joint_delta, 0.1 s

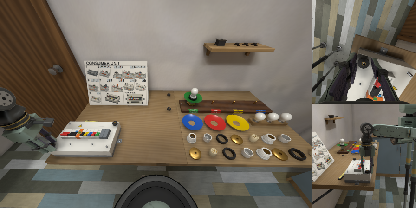R joints -113 102 81 97 77 98 88, 456 459 85, 0 0 -100, 96 28 0, 34. Torso joints 577. Base. Head 0 42. Camera 240 0 513, 74 0 -67, 0 -100 0

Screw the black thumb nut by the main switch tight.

R495518515502484480221500 B500500500
